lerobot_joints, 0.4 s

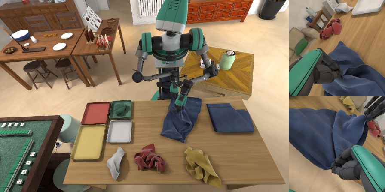R joints 55 22 -99 121 10 -97 100, 306 38 28, 0 0 -100, 100 0 0, 0, tips 16 44 125, 23 55 126, 3 50 125, -12 47 122, -27 49 109. L joints 46 26 -49 104 36 -75 21, 512 19 135, 1 0 -100, -84 53 -1, 0, tips 11 -45 124, 21 -48 125, 1 -51 126, -12 -47 122, -28 -49 109. Torso joints 285. Base. Camera 1131 -152 1108, -61 -8 -79, -1 100 -9
{"right_j1.pos": 55.1, "right_j2.pos": 21.8, "right_j3.pos": -98.5, "right_j4.pos": 120.9, "right_j5.pos": 10.3, "right_j6.pos": -97.5, "right_j7.pos": 99.5, "right_grip.pos": 0, "right_thumb_x.pos": 15.9, "right_thumb_y.pos": 44.0, "right_thumb_z.pos": 124.7, "right_index_x.pos": 22.8, "right_index_y.pos": 55.4, "right_index_z.pos": 126.4, "right_middle_x.pos": 2.8, "right_middle_y.pos": 50.2, "right_middle_z.pos": 125.0, "right_ring_x.pos": -12.3, "right_ring_y.pos": 47.1, "right_ring_z.pos": 121.8, "right_little_x.pos": -27.1, "right_little_y.pos": 49.1, "right_little_z.pos": 109.2, "left_j1.pos": 46.3, "left_j2.pos": 26.2, "left_j3.pos": -49.0, "left_j4.pos": 104.0, "left_j5.pos": 36.0, "left_j6.pos": -75.3, "left_j7.pos": 21.3, "left_grip.pos": 0, "left_thumb_x.pos": 11.4, "left_thumb_y.pos": -44.7, "left_thumb_z.pos": 124.2, "left_index_x.pos": 21.4, "left_index_y.pos": -47.7, "left_index_z.pos": 124.8, "left_middle_x.pos": 1.1, "left_middle_y.pos": -51.2, "left_middle_z.pos": 126.1, "left_ring_x.pos": -12.4, "left_ring_y.pos": -47.2, "left_ring_z.pos": 121.9, "left_little_x.pos": -28.1, "left_little_y.pos": -49.2, "left_little_z.pos": 109.3, "t1.pos": 285.2, "forward.pos": 0.0, "left.pos": 0.0, "turn_left.pos": 0.0}

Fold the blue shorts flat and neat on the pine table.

{"right_j1.pos": 55.1, "right_j2.pos": 21.8, "right_j3.pos": -98.5, "right_j4.pos": 120.9, "right_j5.pos": 10.3, "right_j6.pos": -97.6, "right_j7.pos": 99.6, "right_grip.pos": 0, "right_thumb_x.pos": 20.2, "right_thumb_y.pos": 79.4, "right_thumb_z.pos": 105.4, "right_index_x.pos": 19.2, "right_index_y.pos": 33.2, "right_index_z.pos": 115.9, "right_middle_x.pos": 4.8, "right_middle_y.pos": 40.9, "right_middle_z.pos": 119.7, "right_ring_x.pos": -12.3, "right_ring_y.pos": 47.0, "right_ring_z.pos": 121.7, "right_little_x.pos": -27.1, "right_little_y.pos": 49.1, "right_little_z.pos": 109.2, "left_j1.pos": 44.6, "left_j2.pos": 33.5, "left_j3.pos": -44.2, "left_j4.pos": 112.1, "left_j5.pos": 40.7, "left_j6.pos": -79.0, "left_j7.pos": 21.6, "left_grip.pos": 0, "left_thumb_x.pos": 20.2, "left_thumb_y.pos": -78.2, "left_thumb_z.pos": 105.6, "left_index_x.pos": 19.1, "left_index_y.pos": -29.4, "left_index_z.pos": 115.6, "left_middle_x.pos": 4.6, "left_middle_y.pos": -39.2, "left_middle_z.pos": 120.0, "left_ring_x.pos": -12.4, "left_ring_y.pos": -47.7, "left_ring_z.pos": 121.9, "left_little_x.pos": -28.0, "left_little_y.pos": -49.2, "left_little_z.pos": 109.3, "t1.pos": 285.2, "forward.pos": -0.2, "left.pos": 0.0, "turn_left.pos": 0.0}
